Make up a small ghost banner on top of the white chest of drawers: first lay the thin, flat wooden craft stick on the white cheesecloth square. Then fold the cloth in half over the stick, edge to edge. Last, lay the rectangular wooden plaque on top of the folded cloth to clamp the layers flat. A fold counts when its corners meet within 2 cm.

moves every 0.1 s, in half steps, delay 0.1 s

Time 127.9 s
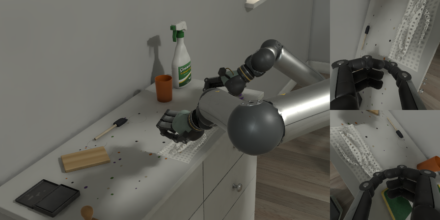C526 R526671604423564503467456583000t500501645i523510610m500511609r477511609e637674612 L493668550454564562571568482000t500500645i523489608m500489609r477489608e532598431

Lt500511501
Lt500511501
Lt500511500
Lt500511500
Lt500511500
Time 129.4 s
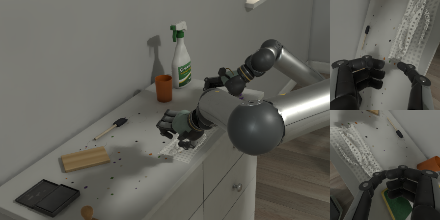C526 R526671604423564503467456583000t500500645i523511608m500511608r477511608e637674612 L493668550454564562571568482026t500537643i523489608m500494611r477489608e532598431

Lt500497498m500499504
Lt500496498m500499505
Lt500496498m500499504
Lt500496498m500499504
Lt500496498m500498504
Lm500498504
Lm500498504
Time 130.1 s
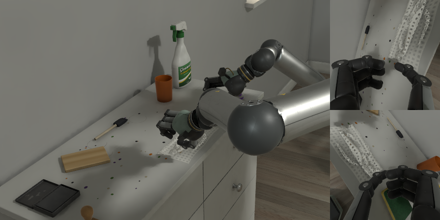C526 R526671604423564503467456583000t500500645i523511608m500511608r477511608e637674612 L493668550454564562571568482021t500530639i523489608m500492620r477489608e532598431

Lm500498504
Lm500498504
Lt500499500m500506502
Lt500483499m500506502
Lt500482498m500506502
Lt500479494m500506501
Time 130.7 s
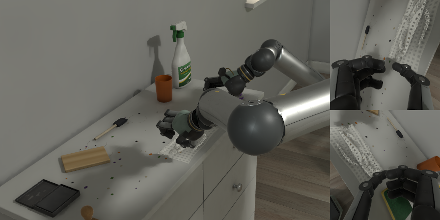C526 R526671604423564503467456583000t500500645i523511608m500511608r477511608e637674612 L493668550454564562571568482006t500518638i523489608m500495627r477489608e532598431

Lt500479492m500506501
Lt500480490m500505502
Lt500481490m500504502
Lt500481489m500504502
Lt500481489m500505502
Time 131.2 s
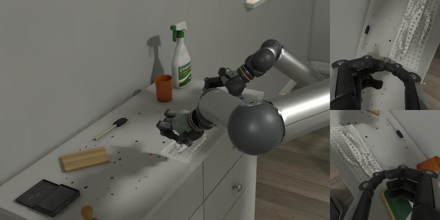C526 R526671604423564503467456583000t500500645i523511608m500511608r477511608e637674612 L493668550454564562571568482000t500505636i523489608m500493632r477489608e532598431

Lt500481488m500505502
Lt500481488m500506502
Lt500481488m500506502
Lt500481488m500506502
Rt500489502 Lt500481488m500506502
Lt500481488m500506502
